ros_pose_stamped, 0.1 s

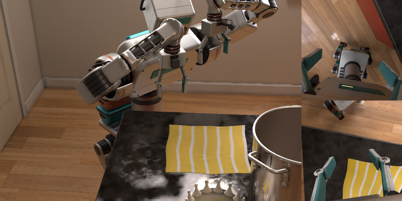R 449 -180 126, -1 0 -100, 38 92 -1, 91. L 409 88 173, 0 0 -100, 0 -100 0, 144. Camera 1749 -1267 1072, -69 52 -50, 62 79 -3
right_pose: {position: {x: 0.4491, y: -0.1798, z: 0.1257}, orientation: {x: -0.194, y: -0.981, z: 0.002, w: 0.007}}
right_gripper: {position: 0.0909}
left_pose: {position: {x: 0.4090, y: 0.0882, z: 0.1733}, orientation: {x: 1.000, y: 0.002, z: 0.002, w: 0.000}}
left_gripper: {position: 0.1440}

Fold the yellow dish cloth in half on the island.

right_pose: {position: {x: 0.5090, y: -0.1492, z: 0.1207}, orientation: {x: -0.304, y: -0.953, z: 0.000, w: 0.001}}
right_gripper: {position: 0.0787}
left_pose: {position: {x: 0.4094, y: 0.0882, z: 0.1728}, orientation: {x: 1.000, y: 0.002, z: 0.002, w: 0.001}}
